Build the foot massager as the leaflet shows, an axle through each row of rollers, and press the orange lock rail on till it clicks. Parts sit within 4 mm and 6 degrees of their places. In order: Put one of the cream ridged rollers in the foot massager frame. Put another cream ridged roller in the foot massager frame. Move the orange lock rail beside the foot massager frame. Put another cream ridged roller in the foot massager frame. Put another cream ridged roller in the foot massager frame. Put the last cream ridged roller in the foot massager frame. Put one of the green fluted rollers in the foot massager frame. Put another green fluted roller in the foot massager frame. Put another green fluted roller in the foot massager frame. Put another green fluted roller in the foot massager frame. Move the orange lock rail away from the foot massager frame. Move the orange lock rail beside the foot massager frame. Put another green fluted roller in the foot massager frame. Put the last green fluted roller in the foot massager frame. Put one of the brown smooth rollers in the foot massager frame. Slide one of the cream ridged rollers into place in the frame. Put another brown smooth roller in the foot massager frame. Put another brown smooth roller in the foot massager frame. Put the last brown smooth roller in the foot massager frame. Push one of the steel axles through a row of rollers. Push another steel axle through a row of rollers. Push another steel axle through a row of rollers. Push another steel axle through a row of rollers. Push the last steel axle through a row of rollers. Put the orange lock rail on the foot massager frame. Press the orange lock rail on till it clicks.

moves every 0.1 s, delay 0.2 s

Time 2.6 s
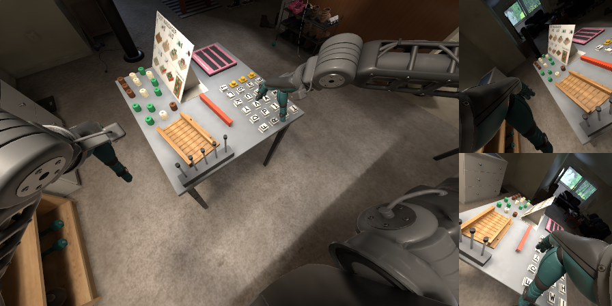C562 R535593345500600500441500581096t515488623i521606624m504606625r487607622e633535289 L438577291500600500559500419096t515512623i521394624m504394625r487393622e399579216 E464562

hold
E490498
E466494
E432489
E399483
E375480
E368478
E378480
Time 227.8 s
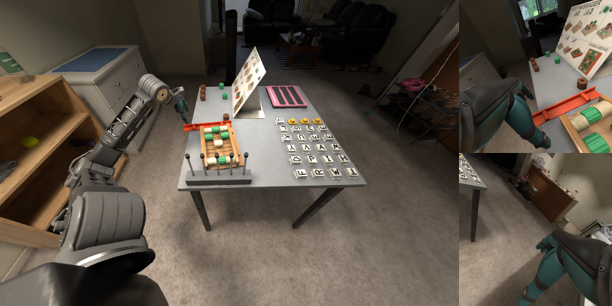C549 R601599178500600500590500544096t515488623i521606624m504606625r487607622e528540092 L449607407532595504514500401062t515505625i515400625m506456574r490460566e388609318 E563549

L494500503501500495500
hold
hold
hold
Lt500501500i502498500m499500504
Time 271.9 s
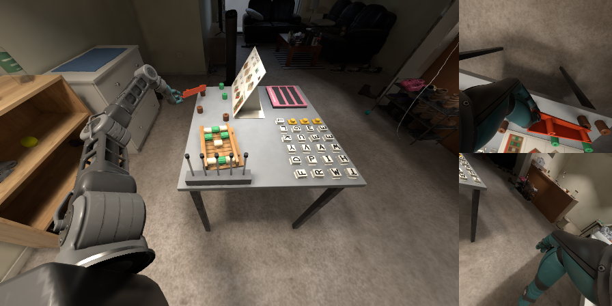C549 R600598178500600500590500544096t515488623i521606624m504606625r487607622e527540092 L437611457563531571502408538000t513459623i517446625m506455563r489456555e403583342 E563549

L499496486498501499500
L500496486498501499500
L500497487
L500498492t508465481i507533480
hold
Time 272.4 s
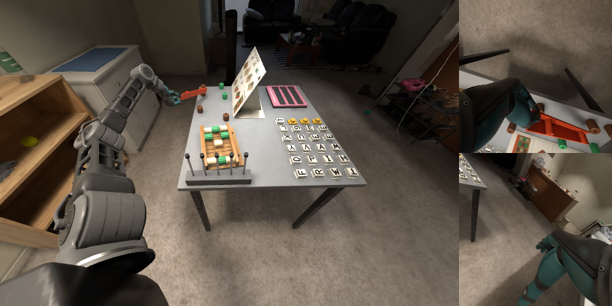C549 R601598178500600500590500544096t515488623i521606624m504606625r487607622e528540092 L436610450564533570502409542000t513459623i517447625m506455563r489456555e399586339 E563549

hold
hold
hold
L500499497502502499500t509464479i507532480e499507497
L499498495504503498500
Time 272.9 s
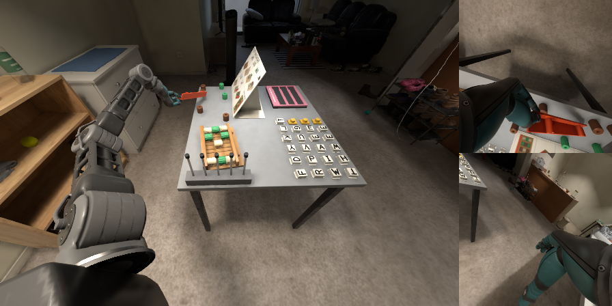C549 R601598178500600500590500544096t515488623i521606624m504606625r487607622e528540092 L436609448564534569502409542000t513460624i517447625m506455563r489456555e397587337 E563549

L499498491507503497500
L499498489509504497500
L499499488510507497500
L499500489510510497500
L499503491508512497500
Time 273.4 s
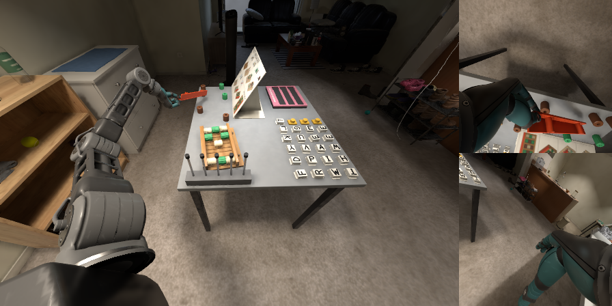C549 R601599178500600500590500544096t515488623i521606624m504606625r487607622e528540092 L436609444568526569501406534000t513460624i517447625m506455563r489456555e394593333 E563549

L500505492506514497500
L500507493504515498500
L501508494503515499500
L501508495503515499500
L501509496503515499500
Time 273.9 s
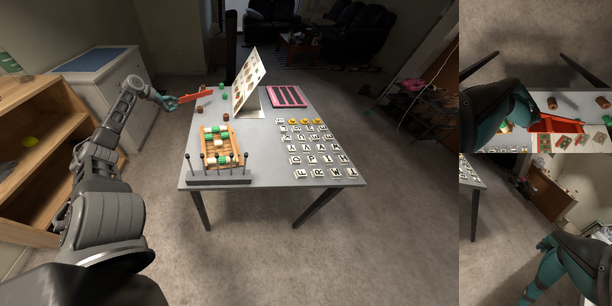C549 R601598178500600500590500544096t515488623i521606624m504606625r487607622e528540092 L436610439584514553503402522000t513460624i517447625m506455563r489456555e393597330 E563549

L500508496503515499500
L500509495503515499500
L500512496504513501500t510464479i507532481
L500515497506510503500
L500517499507508504500
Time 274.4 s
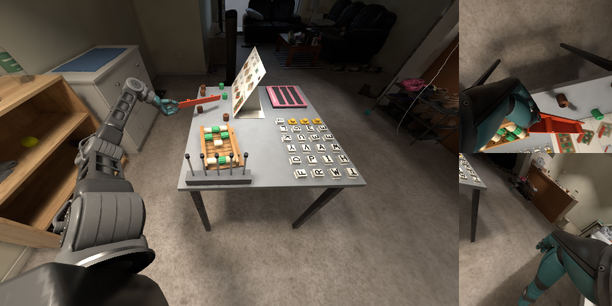C549 R601598178500600500590500544096t515488623i521606624m504606625r487607622e528540092 L437614436594511532506402516000t513460624i517447625m506455563r489456555e396595334 E563549

L500517500507506504500
L500516501507504504500
L500516501507503504500e500509497
L500514500506503504500
L501511500505503503500
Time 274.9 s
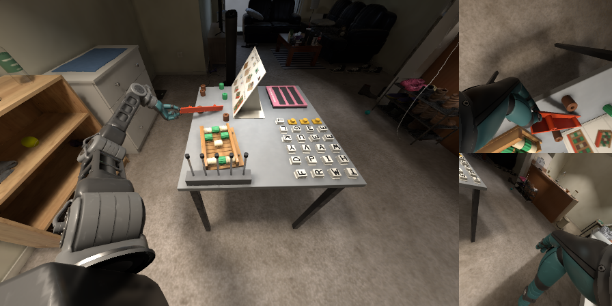C549 R601598178500600500590500544096t515488623i521606624m504606625r487607622e528540092 L437623435597514520513401504000t516460624i517447625m506455563r489456555e397596334 E563549

L501506500
L500502501
hold
hold
L500500500502500501500
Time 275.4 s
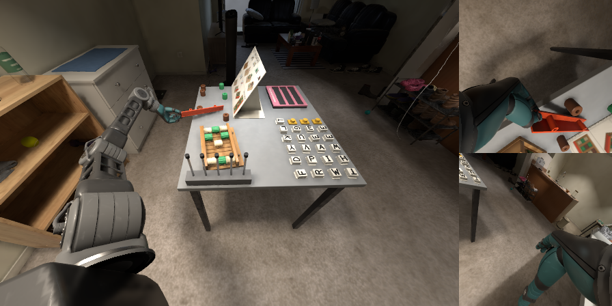C549 R601598178500600500590500544096t515488623i521606624m504606625r487607622e528540092 L437627435597516517517402496000t516459624i516446625m506455563r489456555e397598333 E563549

L500500500505501503500
L500500499507501504500
L500500499509502505500
L500501499511502505500
L500501499512502506500
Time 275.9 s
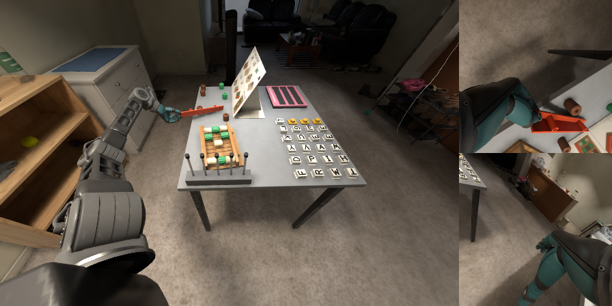C549 R601598178500600500590500544096t515488623i521606624m504606625r487607622e528540092 L437627435597519517521403490000t516459624i516446625m506455563r489456555e396599332 E563549

L500501499512502506500
L501500499512502506500
L501500500512502506500
L500500499512502506500
L500500499513502506500
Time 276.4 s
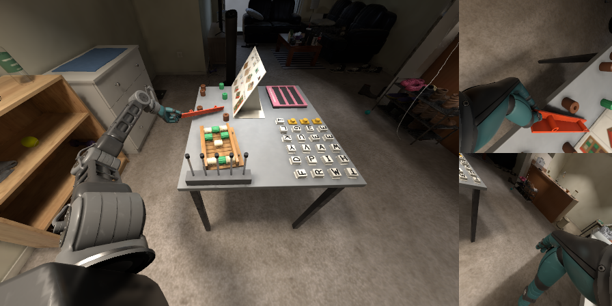C549 R601598178500600500590500544096t515488623i521606624m504606625r487607622e528540092 L437628434595525518529409470000t516459624i516446625m506455563r489456555e392602327 E563549

L500501498512502506500e496510488
L501501498512502506500t506465480i507533480
L501501499512502505500
L501502499513502506500
L501503498513501506500
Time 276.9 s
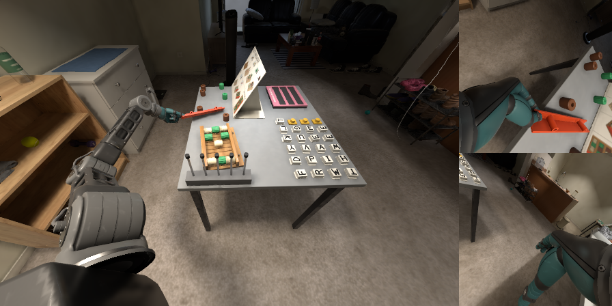C549 R601598178500600500590500544096t515488623i521606624m504606625r487607622e528540092 L438628434593531521537422450000t516459624i516446625m506455563r489456555e389607321 E563549

L501503497512501506500
L501502498512501505500
L501501498512502505500
L501501498513502506500
L500502498513501506500
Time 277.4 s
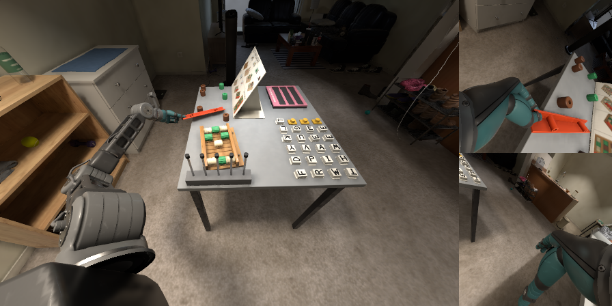C549 R601599178500600500590500544096t515488623i521606624m504606625r487607622e528540092 L438630433590535526543439433000t516459624i517446625m506455563r489456555e387610315 E563549

L500502498512501506500
L501503498512501505500
L501503498512501505500e493498491
L501502498511501504500e489491492
L500502498510501504500e489488494
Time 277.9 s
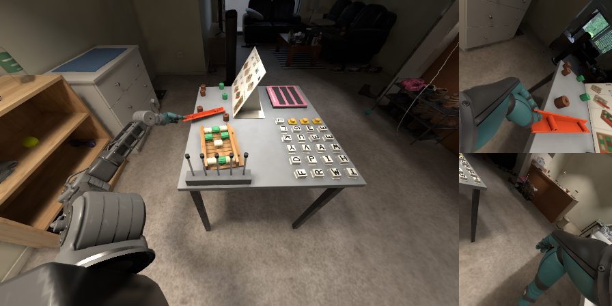C549 R601599178500600500590500544096t515488623i521606624m504606625r487607622e528540092 L438631432587537532546460421000t516459624i517446625m506455563r489456555e385614309 E563549

L500503499509500504500e493492495
L501504498509500504500e495495495
L501504498509500503500e496498495
L500503498509501503500e497499495
L500503499508501503500e498499496
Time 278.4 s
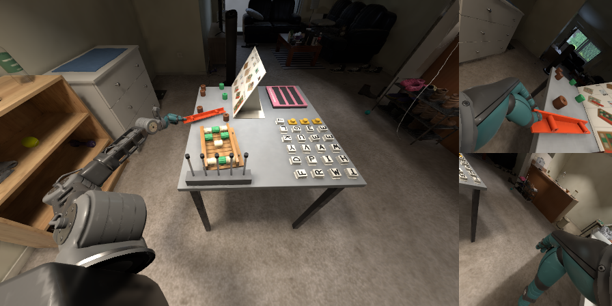C549 R601598178500600500590500544096t515488623i521606624m504606625r487607622e528540092 L438633431585537538547480414000t516459624i517446625m506455563r489456555e381610305 E563549

L500503499508500503500e498500496
L500503499507500502500e498500497
L501502498506500502500e499500497
Le500500499
L500500500
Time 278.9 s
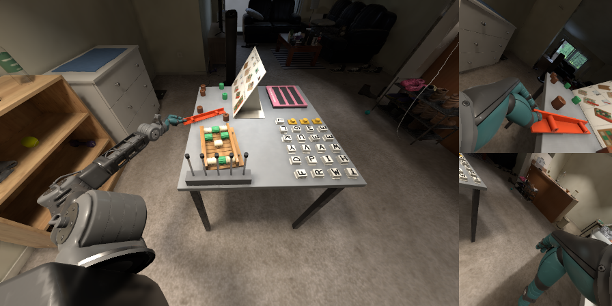C549 R601598178500600500590500544096t515488623i521606624m504606625r487607622e528540092 L438634431583536542547493412000t516459624i517446625m506455563r489456555e380609304 E563549

hold
hold
Lt503473487i505526486
Lt501490497i501509497
Lt500501500i500499500
Lt501503500i500497500
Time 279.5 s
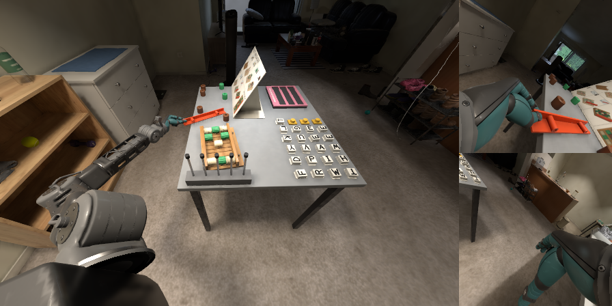C549 R601598178500600500590500544096t515488623i521606624m504606625r487607622e528540092 L438634431583535543548496412000t516459624i517446625m506455563r489456555e380609304 E563549

Lt501504500i500495500
Lt500507500i499493500m500502503r500502504
Lm500501504r500501505
Li499497500m500501508r501503507
Lr501502507
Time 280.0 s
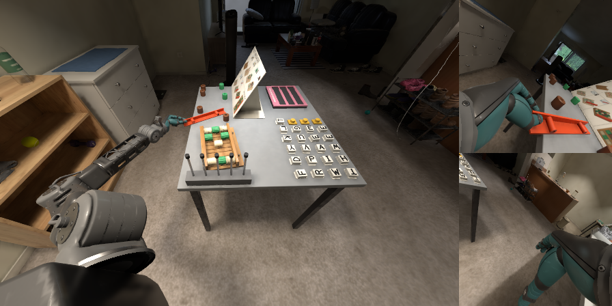C549 R601598178500600500590500544096t515488623i521606624m504606625r487607622e528540092 L438634431583535543548496412003t516466624i516440625m506456565r489458557e380609304 E563549

Lm500500503
Lm500500502
Lt499500500m500500502r500500501
hold
L499500499m500500502
L495497497
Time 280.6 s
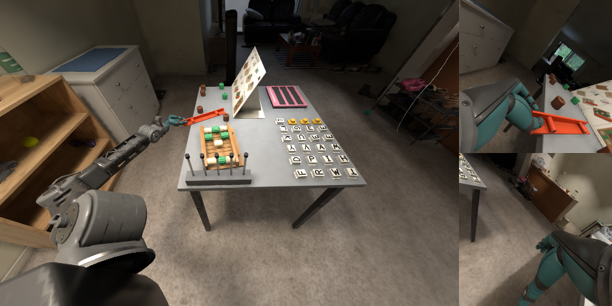C549 R601598178500600500590500544096t515488623i521606624m504606625r487607622e528540092 L438634431583535543548496412007t515469624i515438625m507457572r490460566e380609304 E563549

L489495495
L484494493
L483494492499500499500t500502500i500498500
L487497493495500497500e488475497
L492499495491499495500t500504500i499496500
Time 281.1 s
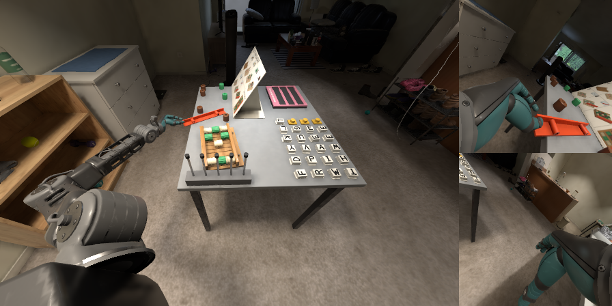C549 R600598178500600500590500544096t515488623i521606624m504606625r487607622e528540092 L434632429583535543548496412007t515469624i515438625m507457574r490460566e377605302 E563549

L495502498489499493500
L496502499489499493500t501504500i500496500
L496503499488499493500t500503500
L497503498488499493500t500504500i500496500
L498504498488499493500
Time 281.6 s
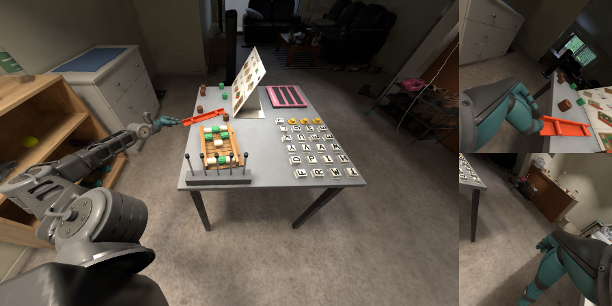C549 R601598178500600500590500544096t515488623i521606624m504606625r487607622e528540092 L430632427586534539548477415014t515474624i515433625m507457574r490460566e372594303 E563549

L498503498488499493500t500504500i500496500
L497502499488499493500i500497500
L497503499488499493500t500504500i500496500
L497503499488499493500
L498503499489498492500t500505500i500495500
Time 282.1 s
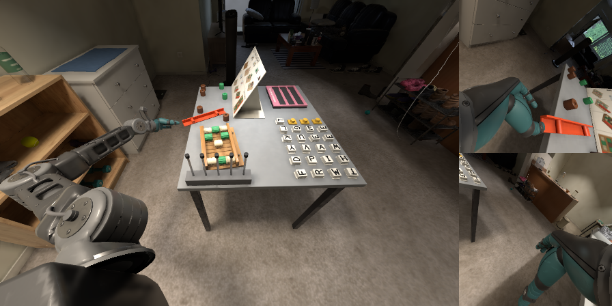C549 R601598178500600500590500544096t515488623i521606624m504606625r487607622e528540092 L428634426589531534545454424021t515478624i515428625m507457574r490460566e373593304 E563549

L498503499489498492500
L499503500489499493500t500505500i500495500
L499502500488499493500
L500502500488499493500t501505500i500495500
L500503500489499492500
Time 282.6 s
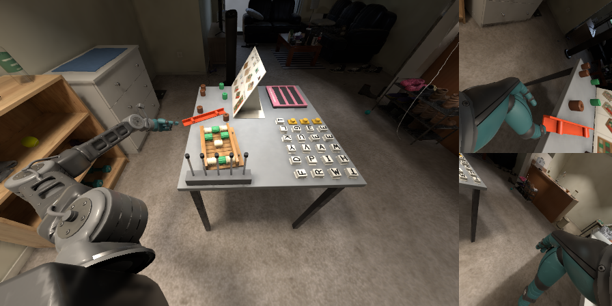C549 R601598178500600500590500544096t515488623i521606624m504606625r487607622e528540092 L428635425592526530539434436030t515484624i515422625m507457574r490460566e374593306 E563549

L501502500489500492500t500505500i500495500
L500503500488500492500t500504500
L500502500488499493500t500505500i500496500
L500502500489499493500t500505500i500496500
L501502500489499492500t500505500i500496500
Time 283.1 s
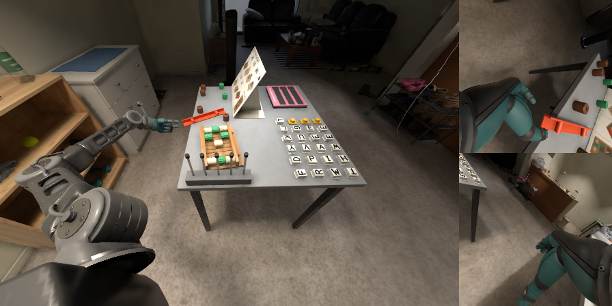C549 R601598178500600500590500544096t515488623i521606624m504606625r487607622e528540092 L428636425595518526529416455040t515491624i515415625m507457574r490460566e376593311 E563549

L501503500489499492500t500505500i500495500
L501502500489499492500t500505500i500495500
L501502500489500493500t500505500i500495500
L501502500488499492500t500505500i500495500
L501502500488499492500t500504500i500496500
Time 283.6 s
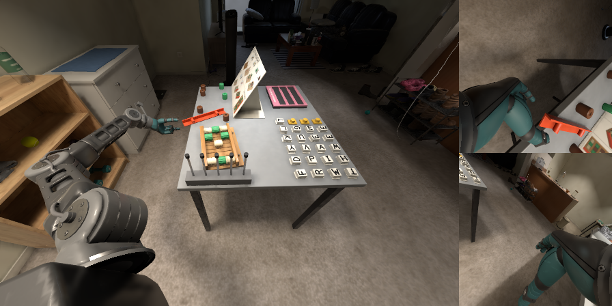C549 R601598178500600500590500544096t515488623i521606624m504606625r487607622e528540092 L428637425596511525518406471051t515498624i515408625m507457574r490460566e378593314 E563549

L500502500489499492500t500505500i500495500
L501502500489500493500t500504500
L501502500489500493500t500504500i500496500
L501502500491499494500
L501502500493499495500
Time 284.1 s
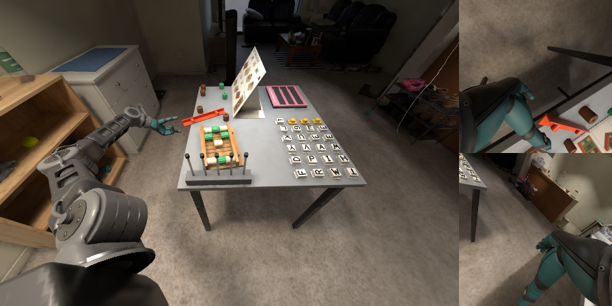C549 R601598178500600500590500544096t515488623i521606624m504606625r487607622e528540092 L429637425597503525506401491062t515505624i515401625m507457574r490460566e382594320 E563549

hold
hold
L500500501500500500500
hold
L500500500
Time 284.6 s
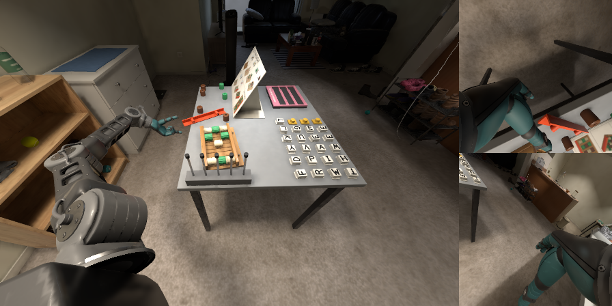C549 R601598178500600500590500544096t515488623i521606624m504606625r487607622e528540092 L429638425597500526500400500064t515507624i515399625m507457574r490460566e384594322 E563549

hold
Lt500501500i501499500m499500505
Lt500502500i504498500m499498521
Lt500504499i507496499m498477542
Lt500504499i507496499m500445545
Li505497499m501446529
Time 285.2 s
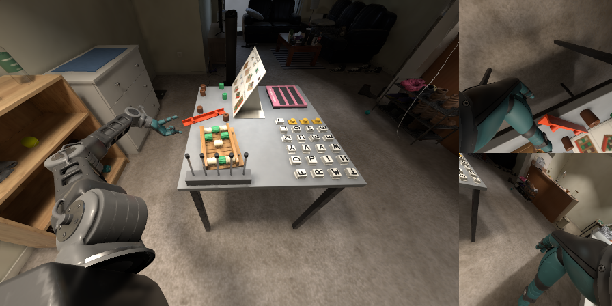C549 R601598178500600500590500544096t515488623i521606624m504606625r487607622e528540092 L429638425597500526500400500069t515509624i519397625m505454597r490460566e384594322 E563549

Lm502462510
Lm501482500
hold
Lt500495501i500504500m500504499
L503500501t500489501i500508500m500511499
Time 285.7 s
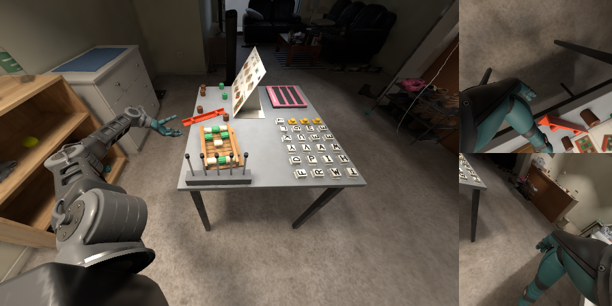C549 R601598178500600500590500544096t515488623i521606624m504606625r487607622e528540092 L429638425597500526500400500096t515512623i523398625m506397626r490460566e384594322 E563549

L505500501t500485501i500508499m500511499
L507500502t500487500m500512500
L506500501t500488500i501507499m500513500
L506500501t500487500i501512500m500512500
L505500501t500487500i500513500m500512500
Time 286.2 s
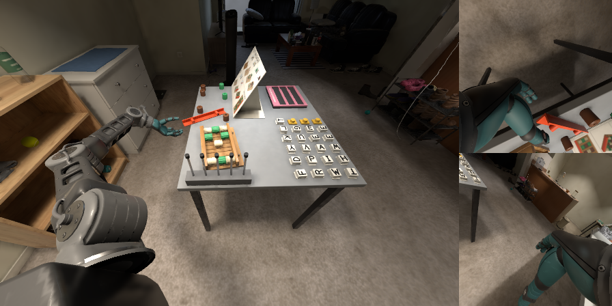C549 R601598178500600500590500544096t515488623i521606624m504606625r487607622e528540092 L431638425597500526500400500072t515496624i523408625m506410625r490460566e384594323 E563549

L504500502t500489500i500512500m500512500
L503500502t500490500i500512500m500512500
Lt500491500i500512500m500512500
Lt500491500i500510500m500505500
Lt500497500i500505500m500504500
